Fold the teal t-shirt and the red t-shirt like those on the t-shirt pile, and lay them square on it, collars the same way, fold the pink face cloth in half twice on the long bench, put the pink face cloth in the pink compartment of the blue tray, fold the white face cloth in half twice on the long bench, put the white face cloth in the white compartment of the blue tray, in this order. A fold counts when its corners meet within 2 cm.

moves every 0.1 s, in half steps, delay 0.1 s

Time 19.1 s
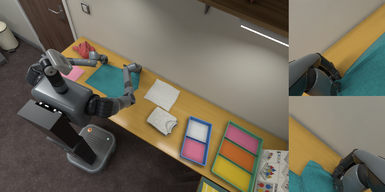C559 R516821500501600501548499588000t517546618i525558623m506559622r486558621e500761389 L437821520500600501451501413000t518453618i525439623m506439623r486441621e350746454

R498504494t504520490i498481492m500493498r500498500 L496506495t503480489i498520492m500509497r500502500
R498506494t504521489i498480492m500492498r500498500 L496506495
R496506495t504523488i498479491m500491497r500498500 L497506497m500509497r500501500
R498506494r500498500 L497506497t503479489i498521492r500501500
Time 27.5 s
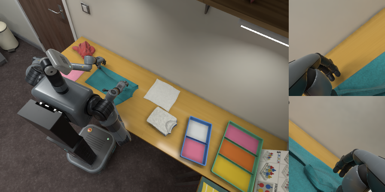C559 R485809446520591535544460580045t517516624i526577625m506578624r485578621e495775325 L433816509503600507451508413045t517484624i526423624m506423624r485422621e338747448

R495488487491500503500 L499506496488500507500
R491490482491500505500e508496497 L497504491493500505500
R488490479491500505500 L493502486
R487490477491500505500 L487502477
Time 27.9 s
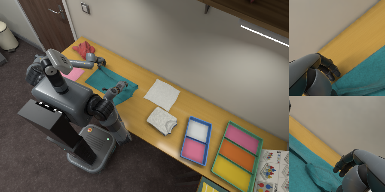C559 R484807443517594529545467583045t517516624i526577625m506578624r485578621e496775324 L432818507497600496451495413045t517484624i526423624m506423624r485422621e341745451

R487492477491500505500 L482502468
R486494473491500503500 L481500465
R483496472491500503500 L481502465
R483496472491500505500 L482504468
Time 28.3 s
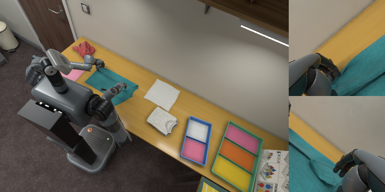C559 R481805438513596523546474585045t517516624i526577625m506578624r485578621e496774322 L429818501497600496451495413045t517484624i526423624m506423624r485422621e336746449

R483494472491500505500 L486504473
R483494472491500505500 L485502476e480492492
R483496472493500505500 L485500476
R485498471492500503500 L483500472
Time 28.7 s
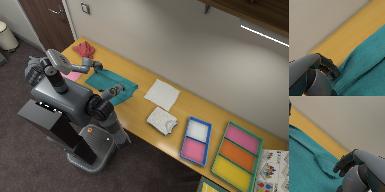C559 R477804431510598516547481586045t517516624i526577625m506578624r485578621e494774319 L425819495497600497451495413045t517484624i526422624m506422624r485422621e331745446

R483500472492500503500r500499500 L485502471
R483502472492500503500e500496487 L485500471
R483502472493500505500t500502500i500499500m500498500r500498500e500494487 L483500470t500498500i500501501m500502501r500502500
R483506472493500505500t500504499i500497499m500499500r500499500 L481494466t500495499i500501500m500501500r500505500
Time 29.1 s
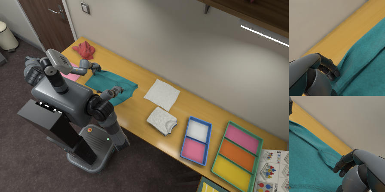C559 R474804425507599512548486587045t517516624i526577625m506578624r485577621e493773316 L422819489497600497451495413045t517484624i526422624m506422624r485422621e327745444

R481506473495500504500t500502500i500497500r500498500 L478488463501500497500t500497500i500501500m500501500r500502500
R481508473494500502500t500503500i500497500m500499500 L474482465503500497500t500499500i500502500m500502500r500504500
R483510470492500503500t501510499i500494499m500497500r500497500 L472478465506500498500t501491499i500506500m500504500r500504500
R482512468493500505500t500502500i500499500 L473480467506500498500t500499500i500501500m500502500r500502500
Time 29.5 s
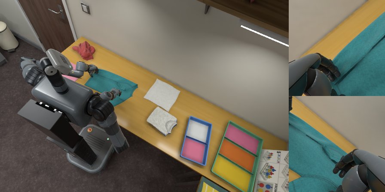C559 R470805419505600507548492587040t517519623i526574625m506576624r485575621e492771312 L417816482498600498451497413040t517481623i526424624m506424625r485426621e321742440

R483514470495500504500t500507499i500495499r500497500 L473484467t500498500i500504500m500505500r500502500
R486514473494500502500t499498501i500500501 L474490465t500491498i500506499m500504499r500504500e473476484
R488514474494500502500t500501500i500499500r500498500 L476494464500500500500t500501500i500501500m500501500r500501500
R490512478t501509498i500495499m500496499 L478496463t500497500i500502500m500502500
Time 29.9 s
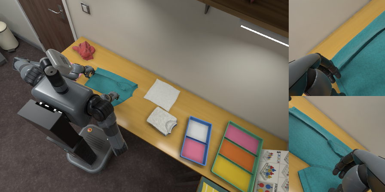C559 R466808412502600503548497588030t517525623i526570624m506574624r485572621e490769308 L412813474499600501451500413029t517475623i526429624m506429624r485430621e314738435

R491510480496500501500t500499500i500499500m500497500r500498500 L481498465t501487497i499508498m500505499
R493508486t500501500i500499500m500500501r500499500 L483498472t500499500i500501500m500501500
R495506491498500501500t499495501i500503501m500499501 L487500481t499506501
L493500492t499510502
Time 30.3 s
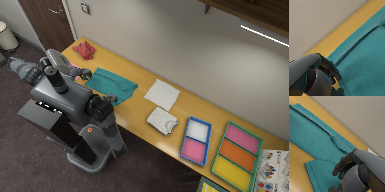C559 R464810408501600500548499588027t517526623i525568624m506571624r485570621e489768305 L407812467499600501451500413016t518466621i525435623m506433624r485430621e310735431

R499500498
L500500500
Li500499500
hold
R500504500 L501502496
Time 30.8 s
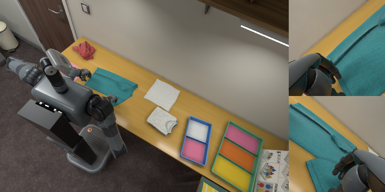C559 R464811407501600500548500588029t517524623i526570625m506570625r485570621e489767304 L406812466499600500451500413029t517476623i526430624m506430624r485430621e309735431

R500506500500498500500 L499506492500498500500
R500510500500494500500e515496501 L499510485500494500500
R500516500500492500500 L497514480500492500500
R498520501501492502500 L498518477500492500500
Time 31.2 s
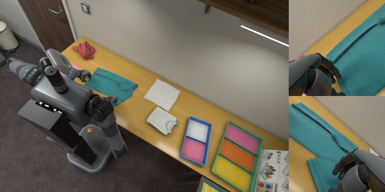C559 R464812407501600500546500589029t517524623i526570625m506570625r485570621e490767304 L406813464499600500453500411029t517476623i526430624m506430624r485430621e309736430

R499520503500492500500 L499520479500492500500
R501518502500494500500 L498518482500494500500
R501516502500496500500 L497516486500496500500
R498516501 L497516492
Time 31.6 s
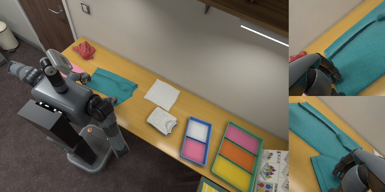C559 R464816408501600500541500591029t517524623i526570625m506570625r485570621e493766304 L406817460499600501458500409030t517476623i526430624m506430624r485430621e309740427

R498514501 L499516496
R501512502 L500512500
R503512501 L498510501
R502512499 L500510500
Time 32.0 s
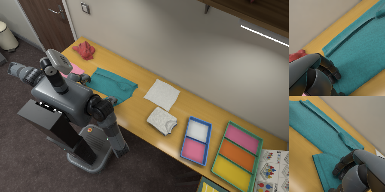C559 R464820408501600500541500591029t517524623i526570625m506570625r485570621e493767305 L405820459499600500458500409030t517476623i526430624m506430624r485430621e310742426

R500510500t500501500i500498500m500498500r500498500 L502508499t500498500i500501500m500502500r500502500
Rt500506499i500496499m500498499r501493500 Lt500497500m500501500r500505500
R501506502t501515497i499491498m500496499 L501504502t501489498i500505499m500502499
R502506506t503526492i499485496m500493498 L501504504t500497500i500503500m500502500r500502500
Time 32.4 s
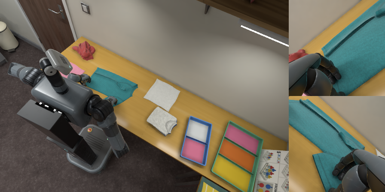C559 R464820408501600500541499591024t517527623i525568624m506568624r486566621e492767305 L406821459499600501458501409026t517474623i526431624m506432624r486433621e310743426

Rt504532487i498481494m500490497r500498500 L502504506t500498501i500503501m500503501r500502500e503498508
R503504503t503524488i499484494m500490497r500497500 L502504506i500502501m500503501e503498508
R503502503t503518491i499486495m500493498r500496500 L499506504t500497501i500502501m500503501r500504500e503500503
R504502505t503517492m500494499r500496500 L499506504t501493498i500503499m500501500r500505500e503502501
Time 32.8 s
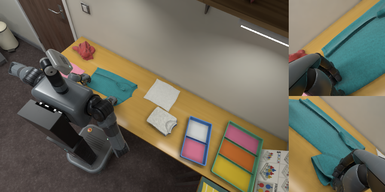C559 R464821409501600500541500591000t517546618i525559622m506559622r486562621e492767305 L406821460500600501458501409018t517471624i525436624m506436624r486436621e310743427

R504502505t503517492i499484495m500494499r500496500 L500506506t502478492i499511496m500506498r501506500e503502501
R502502506t503518491i499484494m500493498r500496500 L500506506t504467485i499518493m500510496e503502503
R500504506t504520490i499482493m500492497r500496500 L502504506t504470485i499517494m500509497
R502504506t504521489m500492497 Lt504475487
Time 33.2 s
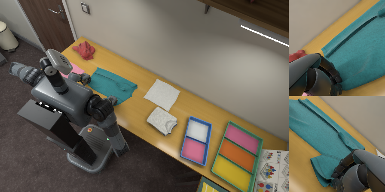C559 R465821410501600500541499591000t517546619i524558623m506558623r487557621e493767306 L406822461499600501458500409000t517457620i525442622m506442622r486442621e311743427

R504504505t504522489i498482492r500498500 L504502505i499516494m500506498r500502500
R505504507t504523488i498481492m500492497 L505504507t504474486i499517493m500507497r500503500
R505504507m500491497r500499500 L503504508i499518493
Ri498480491m500491496r500499500 L502504506m500508497r500502500
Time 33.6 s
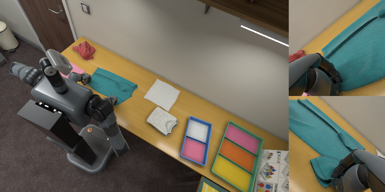C559 R465821411501600500541499591000t517546619i524558624m506557623r487554621e493768307 L407821462500600501458500409000t517456620i524443623m506443622r487444621e311743428

Rt504524487i498480491m500490496r500498500 Lt505473485i498518492
Lm500508497r500501500
Li498518492m500508497r500501500
Ri498479491
Rt504525487 Lr500501500
Rt504525486r500499500 Lt505472485i498519492
Ri498479490m500490495
Rt505526486m500489495 Lm500509497
R501500502498500501500 L501502502498498501500t505471484m500509496r500501500
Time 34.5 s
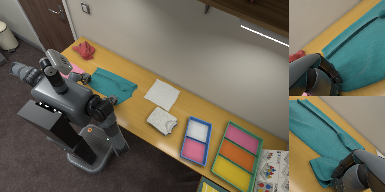C559 R465820411501600500541499591000t517546620i524557624m506557624r487552621e493768307 L407821462500600501458500409000t516456621i524443624m506444623r487447621e311743428

R501490504496500501500 L501498502496498501500i498520491
R505476509494500502500i498478490r500499500 L501494504493500505500m500509496r500501500
R505464513492500503500e511508524 L501488504491500505500
R505458513491500505500t505526485i498477490 L504484505491500503500r500501500
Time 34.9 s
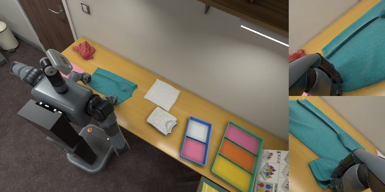C559 R466818412500600498541502591000t517546620i524558625m506557624r487551621e493769309 L407821463498600498459497409000t516456621i524443624m506444623r487448621e312743429

R507458514489500506500m500488495 L504484505489500504500t506470484m500510496
R511462517489500504500 L504486505488500507500
R510466522489500504500t505527484i498477489m500488494r500499500 L505488507486500507500
R515466529487500505500 L506488511486500507500t506470483i498521490
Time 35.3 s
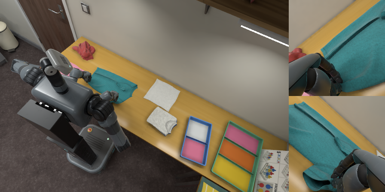C559 R467810415496600491540510591000t517546620i524557625m506556625r487551621e495772315 L408818463495599490459488409000t516456621i524443624m506444624r487448621e313741433

R519466534485500506500t505528484 L505490513484500508500m500511495r500501500
R521468539486500507500 L505490513482500509500
R523474545484500508500i498476489 L505490513479500508500
R525482551481500507500 L507492514479500508500
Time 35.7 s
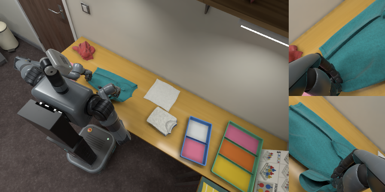C559 R471802422492598481540521589000t517546620i524557625m506556625r487550621e495776328 L408815465489597478460475412000t516456621i524443624m506444624r487449621e316739437

R528486558479500508500 L509496518478500510500
R529490562480500509500m500488494 L509498520478500510500
R528492560480500509500r500499500 L509498520480500509500
R527498556482500509500 L507500519482500509500
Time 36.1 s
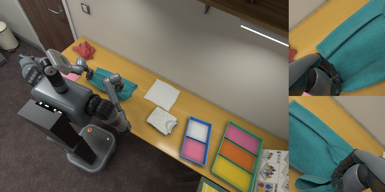C559 R476799433486593467538536585000t517546621i524557625m506556625r487550621e495778347 L410814468483591463462459417000t516456621i524443624m506444624r487449621e322738443

R524502553483500506500 L506500517484500508500e530498523
R522508549485500506500 L506502517486500507500e527498522
R525514546488500507500 L508502516488500507500
R525518546489500506500 L508504516487500505500
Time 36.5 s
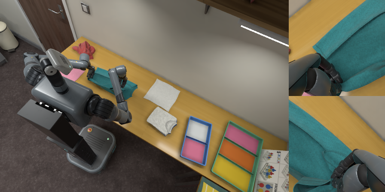C559 R481799444481587454535550579000t517546621i524557625m506556625r487549621e495776363 L411814471477584451465446423000t516456621i524443624m506444624r487449621e328738448

R525520544489500504500 L509504512487500505500
R522526543485500506500 L506506511486500507500
R520532542484500508500 L503506509484500508500
R519536540486500507500 L504508511484500508500
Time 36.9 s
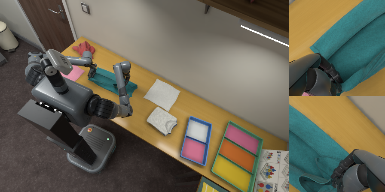C559 R486804453477580445532559574000t517546621i524557625m506556625r487549621e496772375 L412815474474578443468437429000t516456621i524443624m506444624r487449621e334740451

R518536538486500507500 L504508511484500508500
R514530531487500505500 L503506508488500507500
R508522523492500503500 L501504504491500503500
R504512511498500501500 L501502502
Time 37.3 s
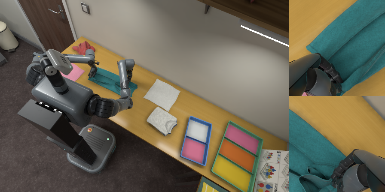C559 R490811461472572436529570566000t517546621i524557625m506556625r487549621e495766386 L413816475470569434472428437000t516455621i524443624m506444624r487449621e341741453

R501502504500500500500
hold
hold
hold
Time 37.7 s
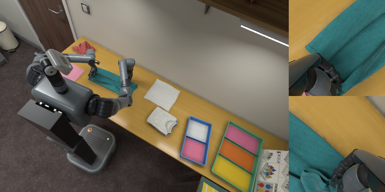C559 R490812463472571435528571565000t517546621i524557625m506556625r487549621e495764389 L413816476469568433472426439000t516455621i524443624m506444624r487449621e342741454

hold
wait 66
R501500504 L501500504
R505500509 L505502507
R507502512 L507504508
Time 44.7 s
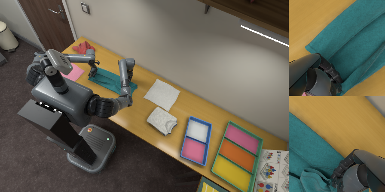C559 R490812463472571435528571565000t517546621i524557625m506556625r487549621e495764389 L413817476469568433472426438000t516455621i524443624m506444624r487449621e342741454

R507502514t505527485 L505504509
R506502511502500499500t503519490i499482492m500491495r500503500 L505502509t504479489i499516493m500508496r500498500
R505498507504500499500t501503499i499492497m500497498r499506500 L504498505504500499500t502496498i499506498m500502499r499494500
R503496503506500498500t500486502i501505499m500507499r499510500 L503494503508500497500t501513502i501494500m500493500r499489500
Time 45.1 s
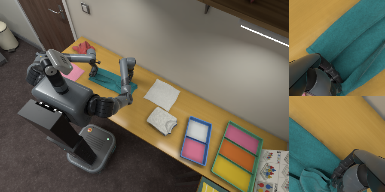C559 R492813466472571435528570565000t517546621i524557625m506556625r487549621e495762391 L414817478469567433472426439000t516456621i524443624m506444624r487449621e344742454

R503492503508500497500t500489503i500501499m500502499r499507500 L501492504509500497500t501510502i500498500m500497500r499494500
R504492505509500495500t500484503i501506499m500507500r499509500 L503492503511500494500t500515502i501492500m500492500r499492500
R505494507509500495500t500488501i501509500m500508500r499509500 L504494505511500494500t500511501i501492500m500493500r499492500
R507496512511500496500t500492500i501508500r499508500 L504496511513500495500t500507500
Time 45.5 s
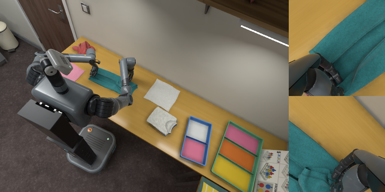C559 R493811467474575439530566569009t517534623i525560624m506560624r486559621e495763390 L415816479471572437470431434011t517467623i525439624m506439624r486440621e342741454

R511496519513500495500 L506498517515500494500
R514496527516500492500m500501501 L511498524516500492500
R514496531518500491500 L515496531516500492500
R512494527518500491500 L515494531518500491500
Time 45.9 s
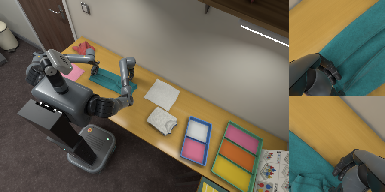C559 R495811471477582447533558575025t517526623i525567624m506568624r486567621e496763389 L417816483475580445467440427024t517474623i525432624m506433624r486433621e340741453

R509490520518500491500 L514492527518500491500
R512478509521500492500e516508473 L513480517519500493500
R515466499523500492500e521512465 L512466510519500493500
R520452491524500489500e522512460 L513452506518500491500
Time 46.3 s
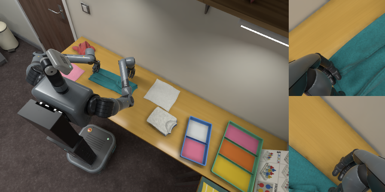C559 R498809477483589459536545582025t517526623i525568624m506567625r486567621e498764387 L420814489480588456464452420024t517474623i525432624m506433624r486433621e339741453

R522446490522502490500e520510463 L514446503516500492500
R518450491516500492500 L511450502512500493500
R512464491511500496500 L509462501509500497500
R507480495506500498500 L505480502
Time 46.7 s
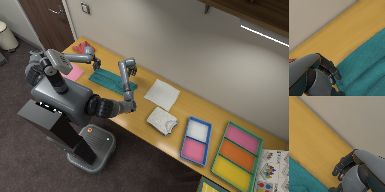C559 R502798475489596474539529588025t517526623i525568624m506567625r486567621e502766379 L423803490485593467461464415024t517474623i525432624m506433624r486433621e336737453

hold
hold
R500500500500500500500 L500500500
L499500496
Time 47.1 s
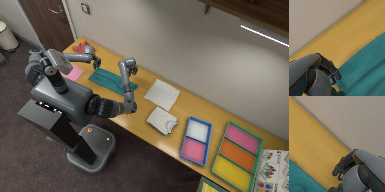C559 R503796475490597476539526588025t517526623i525568624m506567625r486567621e503766378 L424801491485594470461466414024t517474623i525432624m506433624r486433621e336737453

R498500501 L489502483501500497500
R496500499500498500500 L478506468503500497500e467490486
R493500498502496499500 L462512450506500498500
R492500495502494499500 L454516434508500497500
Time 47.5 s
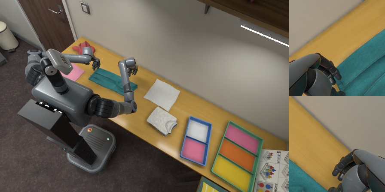C559 R503796475490597476539526589025t517526623i525568624m506567625r486567621e503766378 L422802487486595471461467414024t517474623i525432624m506433624r486433621e332736452

R489500493502492499500 L456520433506500498500
R487500494502492499500 L465522445504500499500
R486500497502490499500 L474524458502500499500
R484502497504488499500 L481526471
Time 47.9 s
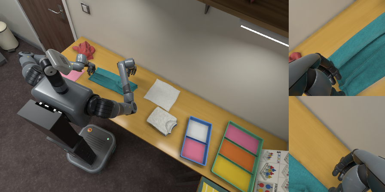C559 R500796474492597477534524591025t517526623i525568624m506567625r486567621e503767376 L413805475488596475460472412024t517474623i525432624m506433624r486433621e321735444

R479502495504486499500 L484528480
R476502494504486499500 L486530484
R476502494504484499500 L488526490
R476502494504484499500 L491522493
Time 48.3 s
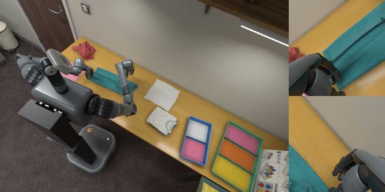C559 R496796473495598479525521594025t517526623i525568624m506567625r486567621e503768374 L410811470488596475460473412024t517474623i525432624m506433624r486433621e318736441

R475502494504482501500 L496518501
R473500495504482501500 L503516508
R472500493504482501500 L510510516
R471498491506482500500 L514506520
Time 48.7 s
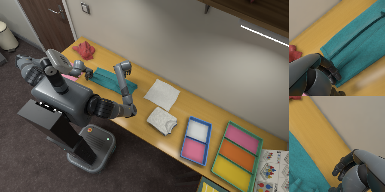C559 R491797472498598482513518598025t517526623i525568624m506567625r486567621e503769372 L409816469488596475460472412024t517474623i525432624m506433624r486433621e318738440

R471500491506480500500 L515502524
R471500491504480501500 L514502527
R472500493504480501500 L512502526
R472500493504480501500 L511500524
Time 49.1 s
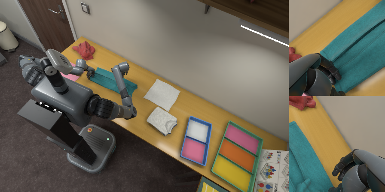C559 R485797470501599486498514599025t517526623i525568624m506567625r486567621e503770369 L411817475488596475460472412024t517474623i525432624m506433624r486433621e322740442

R471502491504480501500 L511498524
R471502489507480502500 L511498524
R471502489505480502500 L511496524502502499500e513496512
R473500491505480502500 L513492523504506499500e511492513
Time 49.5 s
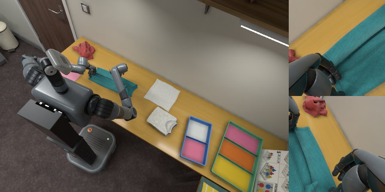C559 R479797469503599490483510598025t517526623i525568624m506567625r486567621e504771367 L414817480488596475460472413024t517474623i525432624m506433624r486433621e325741444

R474500493504482501500 L513488523504510499500
R474500493504482501500 L513482523505516496500
R475500494505482502500 L510474522509522495500
R476500494505484502500 L508470521511526494500
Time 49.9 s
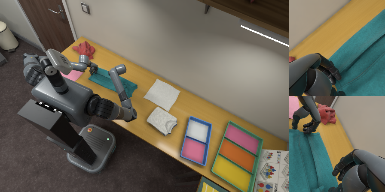C559 R473797467503600494470506595025t517526623i525568624m506567625r486567621e504771365 L417814485488597479453475415024t517474623i525432624m506433624r486433621e326739446

R478502493503486503500 L509472520508528493500
R480502492503486501500 L509476520508528493500
R481500494503486501500 L508480521510528492500
R483500495503488501500 L508484521509530490500
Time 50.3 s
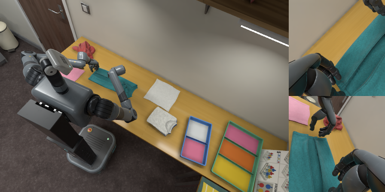C559 R468797466502600497459503591025t517526623i525568624m506567625r486567621e504771364 L419808490489599488436483425024t517474623i525432624m506433624r486433621e325735447

R485500495503490501500 L508486523509532490500
R485500495503490501500 L508486523507532491500
R488500496503492501500 L508488521507532489500
R490500497501494502500 L509488518507528489500
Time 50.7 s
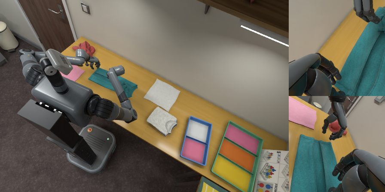C559 R464797465502600500451501587025t517526623i525568624m506567625r486567621e504771363 L421805495493600496419493441024t517474623i525432624m506433624r486433621e324731448

R493500498501496502500 L507492512504522492500
R497500499 L503494509502514495500
R499500498 L501498504503508497500
R499500498 L500498500
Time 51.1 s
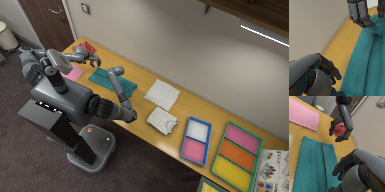C559 R463798465501600500448500586025t517526623i525568624m506567625r486567621e504771363 L422803498499600501410500456024t517474623i525432624m506433624r486433621e324728449

hold
L500500500
hold
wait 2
L501502497498500501500
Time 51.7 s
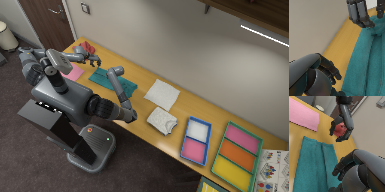C559 R463798465501600500449500586025t517526623i525568624m506567625r486567621e504771363 L422803498500600502410501457024t517474623i525432624m506433624r486433621e324728449

hold
hold
hold
R497500499500498500500 L496498499 B500500499
R495500498 L492498496500498500500 B502500496
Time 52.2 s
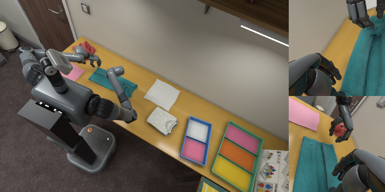C559 R463798465500600500449500586025t517526623i525568624m506567625r486567621e504771363 L423804498500600501410500457024t517474623i525432624m506433624r486433621e324728449

R490500495 L488500491 B504500492
R487500494500498500500 L486502490500498500500 B506500488
R484500491 L481502488500498500500 B508500485
R479500489500496500500 L476498486500496500500 B510500482
